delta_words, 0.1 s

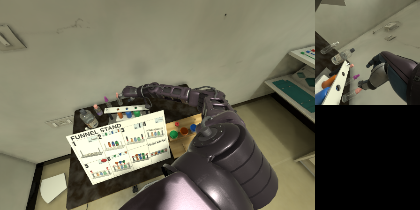R -187 538 457, -53 81 26, -85 -53 -8, 28, tips 13 11 105, 13 67 105, 5 36 62, -8 34 55, -18 33 50. Base. Head -42 52. Camera 744, 0 79 61, 100 0 0

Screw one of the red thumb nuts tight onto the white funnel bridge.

R right 27 away 32 tipaway 3 cw 11 tipleft 5 open 1t500501500i500499500m500500499r500500500l500500500 B500500500 E500500
